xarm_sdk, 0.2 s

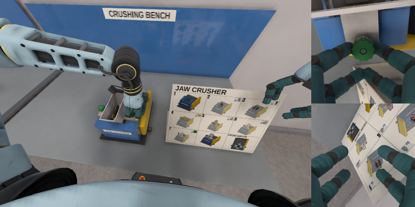R 331 -333 314, 0 -1 -100, 87 49 0, 36, tips 19 -26 131, 19 26 131, -19 26 131, -19 -26 131. L 356 98 181, 0 0 -100, 99 -17 0, 21, tips 19 19 130, 19 -19 130, -19 -4 125, -19 6 126. Camera 128 5 548, 60 5 -80, 9 -100 0
right.set_servo_cartesian([331.4, -332.9, 313.9, -179.8, 0.3, 119.6])
right.set_gripper_position(278)
right.move_thumb(18.5, -26.2, 130.8)
right.move_index(18.6, 26.4, 131.1)
right.move_middle(-18.6, 26.2, 131.1)
right.move_ring(-18.6, -26.4, 131.1)
left.set_servo_cartesian([355.6, 98.2, 180.5, 179.9, -0.2, 80.5])
left.set_gripper_position(162)
left.move_thumb(18.8, 18.8, 130.2)
left.move_index(18.6, -18.8, 130.4)
left.move_middle(-18.6, -3.9, 125.0)
left.move_ring(-18.6, 6.4, 125.9)

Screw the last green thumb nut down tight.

right.set_servo_cartesian([331.2, -332.7, 314.0, -179.8, 0.4, 119.6])
right.set_gripper_position(280)
right.move_thumb(18.5, -26.2, 131.6)
right.move_index(18.6, 26.3, 131.1)
right.move_middle(-18.6, 26.4, 131.2)
right.move_ring(-18.6, -25.8, 131.2)
left.set_servo_cartesian([347.5, 101.2, 181.1, 180.0, -0.2, 57.0])
left.set_gripper_position(50)
left.move_thumb(18.3, 1.3, 123.2)
left.move_index(18.6, 7.8, 117.9)
left.move_middle(-18.6, 6.6, 119.5)
left.move_ring(-18.6, -4.6, 119.9)
